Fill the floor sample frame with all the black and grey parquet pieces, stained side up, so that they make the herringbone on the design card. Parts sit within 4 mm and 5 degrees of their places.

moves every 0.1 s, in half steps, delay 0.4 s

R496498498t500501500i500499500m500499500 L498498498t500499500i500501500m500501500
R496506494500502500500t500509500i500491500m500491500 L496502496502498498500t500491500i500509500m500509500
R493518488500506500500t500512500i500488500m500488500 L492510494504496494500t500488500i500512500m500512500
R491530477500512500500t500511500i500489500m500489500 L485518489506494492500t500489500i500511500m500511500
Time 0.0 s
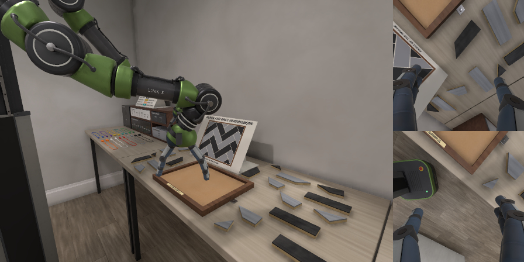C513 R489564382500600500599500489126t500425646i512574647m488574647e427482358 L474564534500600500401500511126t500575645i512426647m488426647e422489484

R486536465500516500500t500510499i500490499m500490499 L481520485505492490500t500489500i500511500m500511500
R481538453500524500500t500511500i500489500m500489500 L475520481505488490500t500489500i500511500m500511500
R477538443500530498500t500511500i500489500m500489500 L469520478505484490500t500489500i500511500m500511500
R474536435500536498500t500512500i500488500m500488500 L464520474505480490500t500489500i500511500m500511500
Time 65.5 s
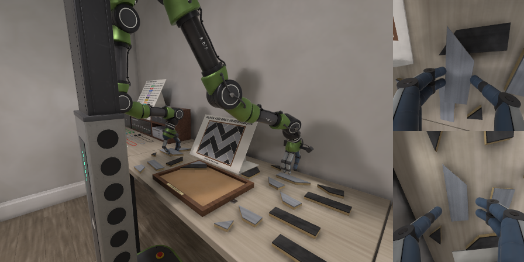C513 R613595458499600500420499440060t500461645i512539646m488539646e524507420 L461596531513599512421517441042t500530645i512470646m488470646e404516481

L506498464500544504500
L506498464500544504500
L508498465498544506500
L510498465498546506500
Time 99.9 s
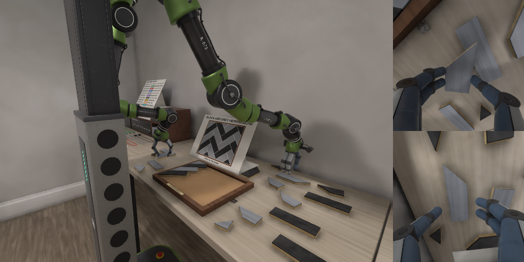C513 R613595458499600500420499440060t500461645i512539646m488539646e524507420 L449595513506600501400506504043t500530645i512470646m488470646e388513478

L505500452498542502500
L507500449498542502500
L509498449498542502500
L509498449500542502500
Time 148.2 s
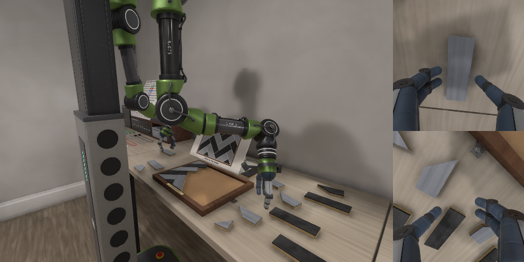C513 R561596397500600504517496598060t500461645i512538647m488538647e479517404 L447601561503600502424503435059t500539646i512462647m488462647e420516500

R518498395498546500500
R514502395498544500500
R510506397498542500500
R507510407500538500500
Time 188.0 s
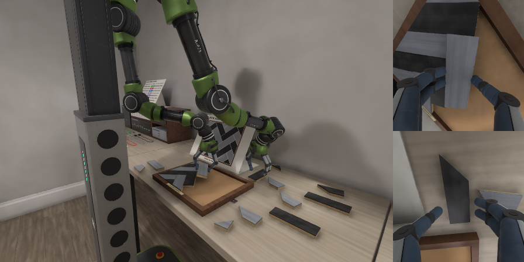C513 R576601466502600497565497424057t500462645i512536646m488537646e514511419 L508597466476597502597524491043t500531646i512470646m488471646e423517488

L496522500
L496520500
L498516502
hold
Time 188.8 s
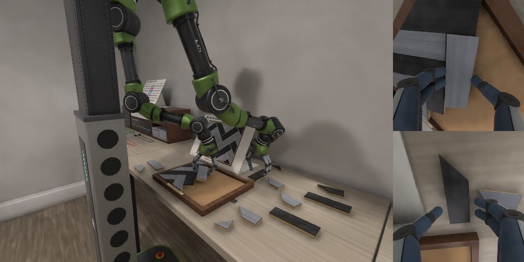C513 R576601466502600497565497424057t500462645i512536646m488537646e514511419 L507601466476597503597524492043t500531646i512471646m488471646e423517488

Lt500493499i500505499m500505499
Lt500498500i500502500m500502500
Lt500501500i500499500m500499500
Lt500502500i500498500m500498500
Lt500503500i500496500m500496500
Lt500504500i500496500m500496500
L496500498t500506500i500494500m500494500
Li500495500m500495500
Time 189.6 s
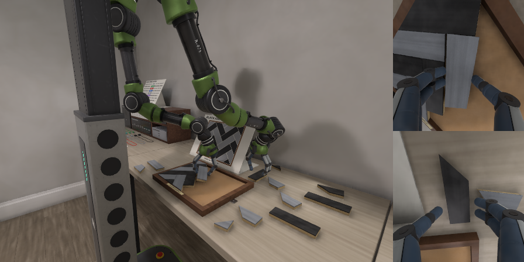C513 R576601466502600497565497424057t500462645i512536646m488537646e514511419 L507602466477597503597524492044t500532646i512470647m488470647e424517488

hold
hold
hold
Lt500501499
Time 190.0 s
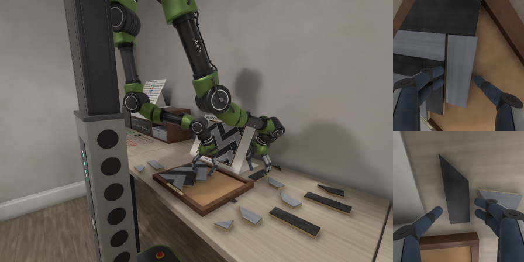C513 R576601466502600497565497424057t500462645i512536646m488537646e514511419 L507602466477597503597524492055t500537646i512465647m488465646e424517488

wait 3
L494498502
L490498503
L486500503
L486498501
L488498501
L488498501
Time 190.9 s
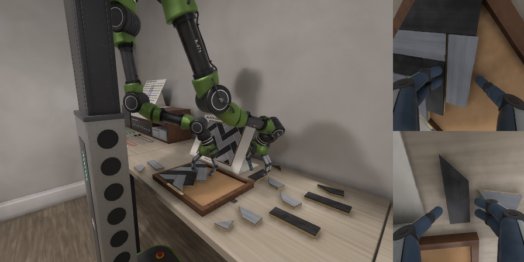C513 R576601466502600497565497424057t500462645i512536646m488537646e514511419 L507602466477597503597524491059t500539645i512462646m488462646e423517488

hold
hold
hold
hold
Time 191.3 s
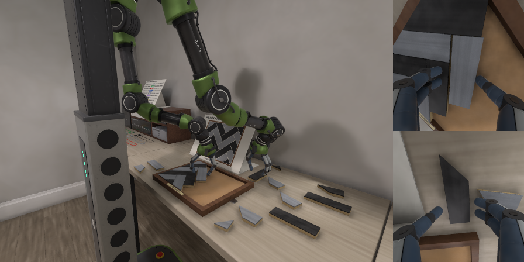C513 R576601466502600497565497424057t500462645i512536646m488537646e514511419 L505601466477597503597523492060t500540645i512462646m488462646e421517488

hold
Lt500499501
L496500502
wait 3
L502496500
L504492500
L504488498498500494500
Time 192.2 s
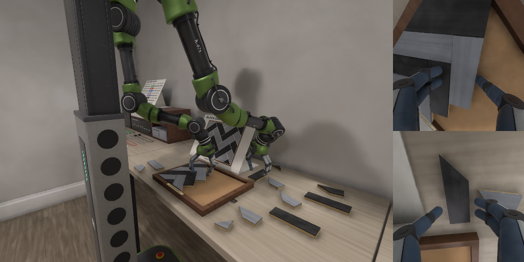C513 R576601466502600497565497424057t500462645i512536646m488537646e514511419 L504602466477597503597524491060t500539646i512462646m488462646e420517489

L498484498497500490500
L494478502499496486500
L492472506499492484500
L489474511499486482500
L487478513501480482500
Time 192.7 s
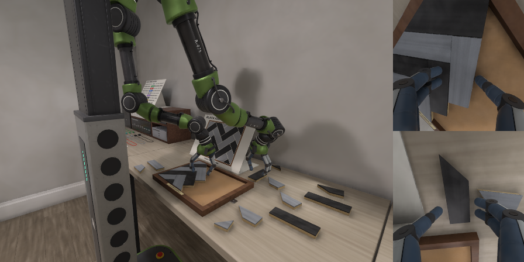C513 R576601466502600497565497424057t500462645i512536646m488537646e514511419 L505601466477597502597523491059t500539646i512462646m488462646e420517489

R498498500 L485488517501470484500
L483494521501464484500
L483498523499460488500
L483500525500458492500
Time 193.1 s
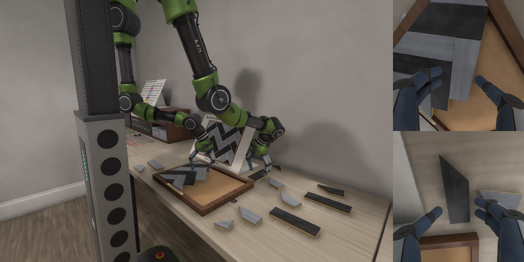C513 R576601466502600498565497424057t500462645i512536646m488537646e514511419 L504597467486599501599514495059t500539646i512462646m488462646e413517490

L483500525500456498500
L481500525502454500500
L481500525502454500500
L481500525502456500500
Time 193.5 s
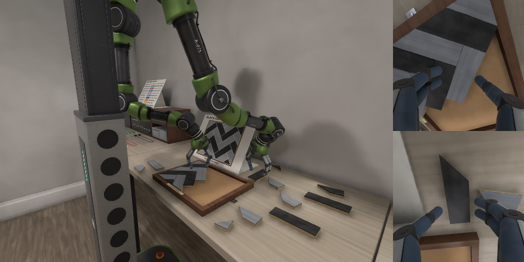C513 R576601466502600497565497424057t500462645i512536646m488537646e514511419 L502595470495600500599505513059t500539646i512462646m488462646e406517493

L481502525500456500500
L481500525500456500500
L481500525500456500500
L481500525502456500500
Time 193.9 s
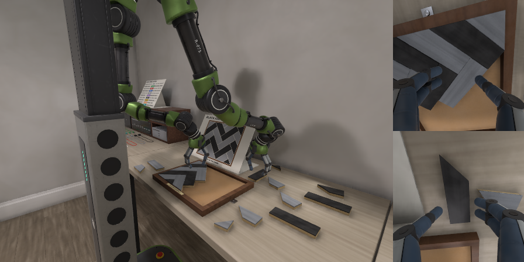C513 R576601466502600497565497424057t500462645i512536646m488537646e514511419 L499595475497600498591503542059t500539646i512462646m488462646e404517493

L479500523502456502500
L479500523500454502500
L481500523500454500500
L481500525500456500500
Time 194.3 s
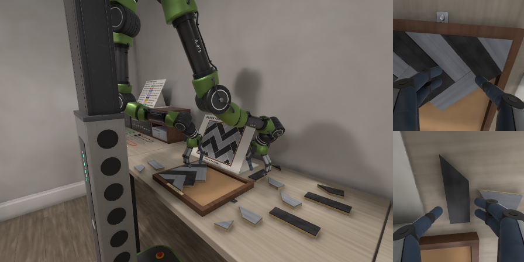C513 R576601466502600497565497424057t500462645i512536646m488537646e514511419 L496595480498600497576503565059t500539646i512462646m488462646e403516493

L481500525502456500500
L479498525500456502500
L481498523500456500500
L481498521500456500500
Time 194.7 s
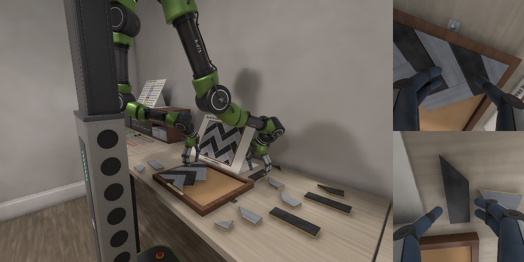C513 R576601466502600497565497424057t500462645i512536646m488537646e514511419 L493596484499600497555504584059t500539646i512462646m488462646e403516493

L481500521502456500500
L479500521500456502500
L479500523500456502500
L477498523500454502500
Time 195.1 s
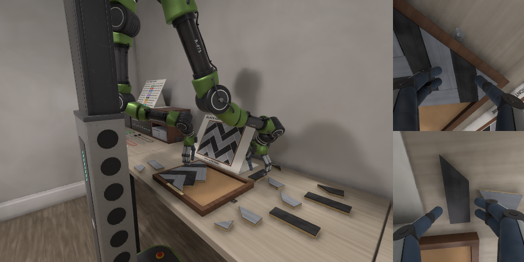C513 R576601466502600497565497424057t500462645i512536646m488537646e514511419 L490595489499600496530504595059t500539646i512462646m488462646e403516493

L477498523500454500500
L477498523500456500500
L479500523500456500500
L481500521500456502500
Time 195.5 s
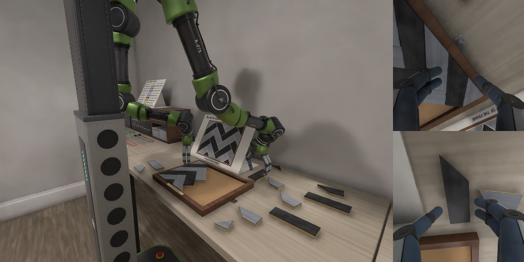C513 R576601466502600497565497424057t500462645i512536646m488537646e514511419 L487596492500600496506504600059t500539646i512462646m488462646e404517492

L481498521502456502500
L481498521502456502500
L481498523500456500500
L479498523500456500500
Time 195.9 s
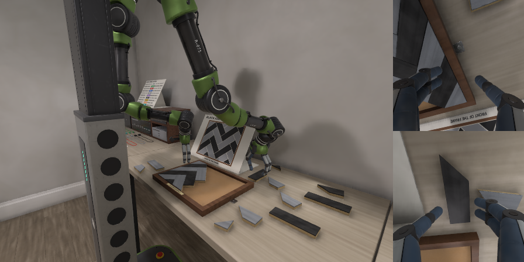C513 R576601466502600497565497424057t500462645i512536646m488537646e514511419 L483595497501600496475504597059t500539646i512462646m488462646e403516491

L477498523500456500500
L477498521500456500500
L479500521500454500500
L479500521500454500500
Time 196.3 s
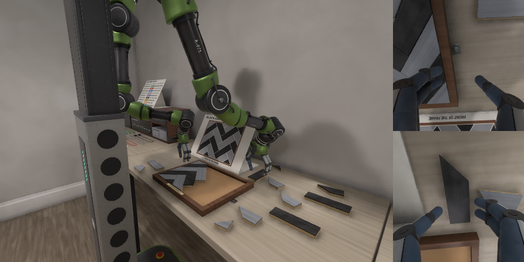C513 R576601466502600497565497424057t500462645i512536646m488537646e514511419 L480595501501600497450503586059t500539646i512462646m488462646e404517491

L477500521500456500500
L477500521500456500500
L477500519502456496500
L477502519502456494500
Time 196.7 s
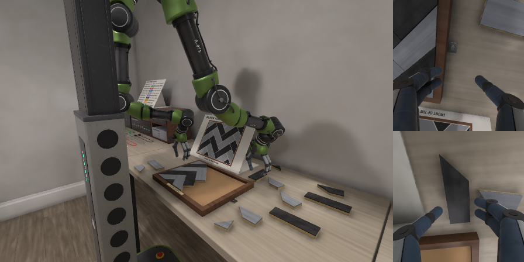C513 R576601466502600497565497424057t500462645i512536646m488537646e514511419 L477595505502600497431504572059t500539646i512462646m488462646e404517490

L477500517502456492500
L477500519502456492500
L477498519500456492500
L475498520500456494500
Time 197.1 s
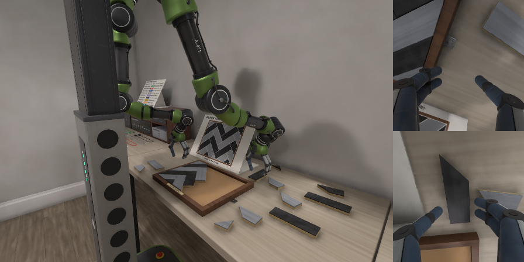C513 R576601466502600497565497424057t500462645i512536646m488537646e514511419 L473595509504600498412504547059t500539646i512462646m488462646e404516488

L477498519500454494500
L477500519502454494500
L477500519502456494500
L479500517502458494500
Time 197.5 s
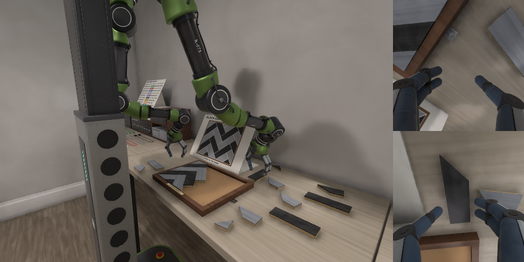C513 R576601466502600497565497424057t500462645i512536646m488537646e514511419 L469595513509600501403509521059t500539646i512462646m488462646e401516486

L485500511500472496500
L492500504500486498500
hold
hold
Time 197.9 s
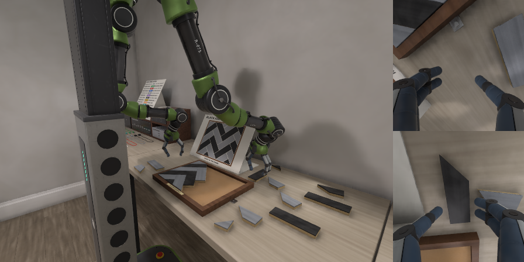C513 R576601466502600497565497424057t500462645i512536646m488537646e514511419 L466595516512599503401512497059t500539646i512462646m488462646e398516484

hold
hold
L490500507500484498500
L483500513498470498500
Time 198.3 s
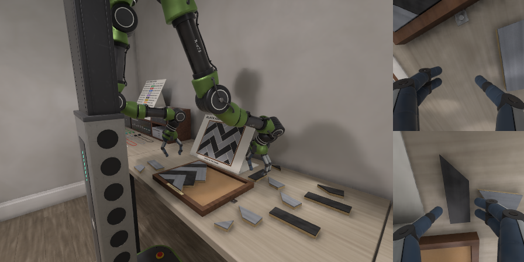C513 R576601466502600497565497424057t500462645i512536646m488537646e514511419 L463596518513599505403514481059t500539646i512462646m488462646e398515482

L477500519498458496500
L475498520500456496500
L475500520500454496500
L477500517500456496500
L477500519498456498500
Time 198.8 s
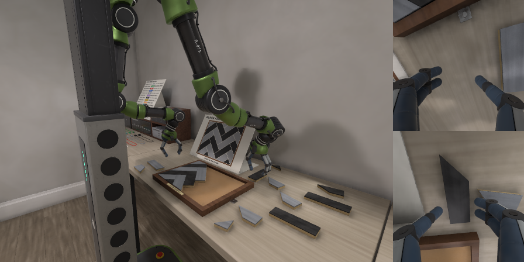C513 R576601467502600497565497424057t500462645i512536646m488537646e514511419 L462596519514599506405515473059t500539646i512462646m488462646e398515481

L477498519498456498500
L477498519498456498500
L477498517498456498500
L477498517498456500500
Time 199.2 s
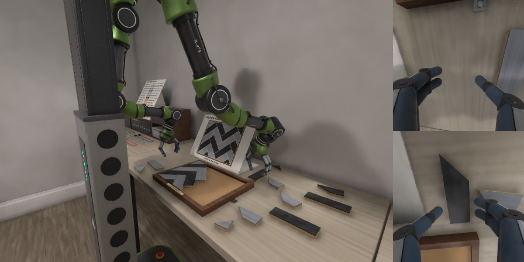C513 R576601466502600497565497424057t500462645i512536646m488537646e514511419 L458596523514599510418517446059t500539646i512462646m488462646e398515478

L477498515496456500500
L477500515496456500500
L477500517496456500500
L477500519496454500500
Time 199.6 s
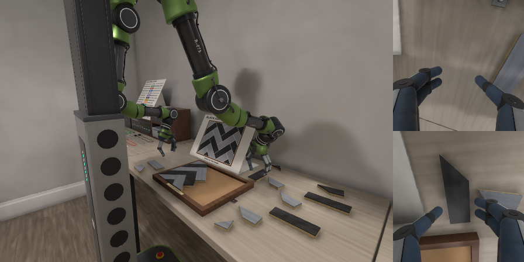C513 R576601467502600497565497424057t500462645i512536646m488537646e514511419 L454596527512599511436516425059t500539646i512462646m488462646e399515476

L477500519496454500500
L475500518494456500500
L475500518494456502500
L475498518494456502500
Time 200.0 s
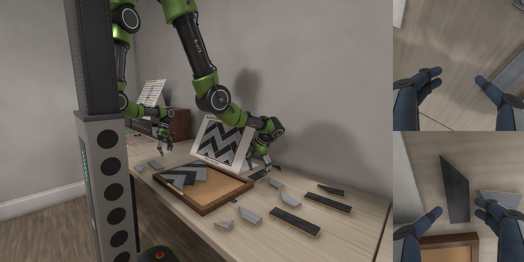C513 R576601467502600497565497424057t500462645i512536646m488537646e514511419 L450596529509599512455514412059t500539646i512462646m488462646e401515474

L477498515494456502500
L475498516494456500500
L475500516494456502500
L473500518494456502500
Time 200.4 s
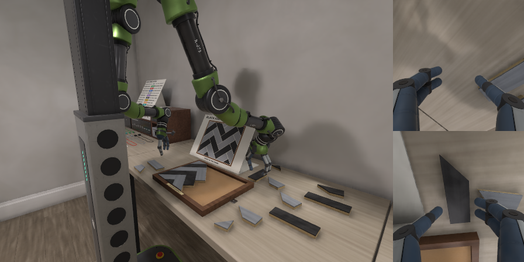C513 R576601467502600497565497424057t500462645i512536646m488537646e514511419 L446596533505599510485510402059t500539646i512462646m488462646e404515473

L475500518494456502500
L475498520494456500500
L475498518494454500500
L475498518496454500500
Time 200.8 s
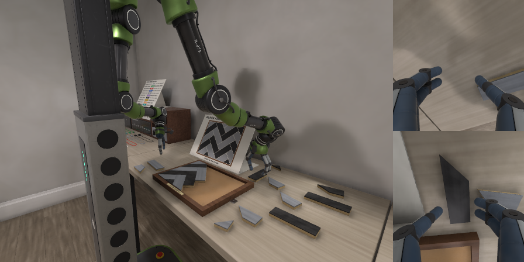C513 R576601467502600497565497424057t500462645i512536646m488537646e514511419 L442596536501600507512507401059t500539646i512462646m488462646e407515473

L473500516498456500500
L473500516500456500500
L473500514500456500500
L473500514500456502500
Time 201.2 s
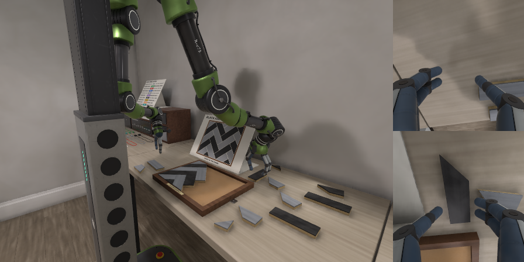C513 R576601467502600497565497424057t500462645i512536646m488537646e514511419 L437595540499600503539503408059t500539646i512462646m488462646e410516474

L475500514500456502500
L475500514500456502500
L475500514500456500500
L473500516502456500500
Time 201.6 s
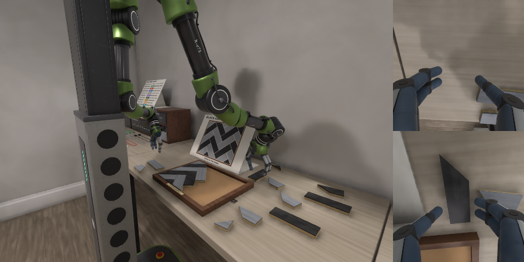C513 R576601467502600497565497424057t500462645i512536646m488537646e514511419 L433596542499600502563502422059t500539646i512462646m488462646e412516473

L473500516502456500500
L473500516502454500500
L475498514500454500500
L475498514500456500500
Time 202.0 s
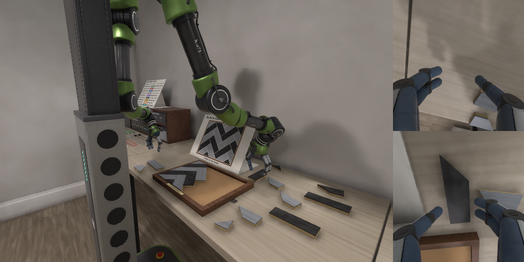C513 R576601467502600497565497424057t500462645i512536646m488537646e514511419 L428596545498600501582502442059t500539646i512462646m488462646e414515472

L475498516500456500500
L473500516500456502500
L473500514500456502500
L473500514500456500500
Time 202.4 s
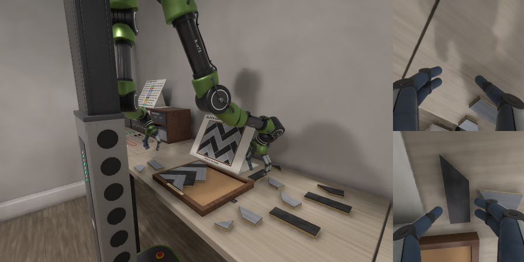C513 R576601467502600497565497424057t500462645i512536646m488537646e514511419 L424596548498600501593503464059t500539646i512462646m488462646e416515471

L473500514502456500500
L473498514502456500500
L473498512502456502500
L473498512500454500500
